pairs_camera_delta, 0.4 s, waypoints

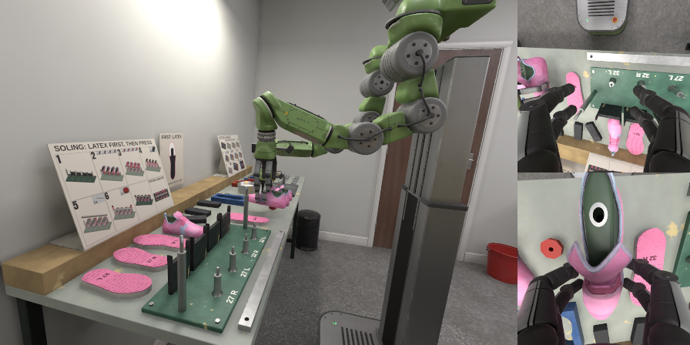R 22 130 1158, -8 99 10, -29 7 -96, 48, tips 18 -31 146, 18 33 146, -18 36 146, -18 -39 146. L 25 31 832, 0 92 38, -24 37 -90, 84, tips 18 50 147, 18 -50 147, -18 -50 147, -18 50 147. Base. Camera 1219, 5 -98 -18

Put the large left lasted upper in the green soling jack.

R: position x=+15 y=-68 z=-23 rotation rx=-23.7 ry=-3.1 rz=+6.3 grip=-15 thumb thumb_x=+0 thumb_y=+7 thumb_z=-2 index index_x=+0 index_y=-12 index_z=-2 middle middle_x=+0 middle_y=-9 middle_z=-1 ring ring_x=+0 ring_y=+13 ring_z=-2 | L: position x=+28 y=-27 z=+48 rotation rx=+25.4 ry=+0.5 rz=-5.3 grip=+1 thumb thumb_x=+0 thumb_y=-1 thumb_z=+0 index index_x=+0 index_y=+0 index_z=+0 middle middle_x=+0 middle_y=+0 middle_z=+0 ring ring_x=+0 ring_y=+0 ring_z=+0 | base forward=+0 left=+0 turn_left=+0.0
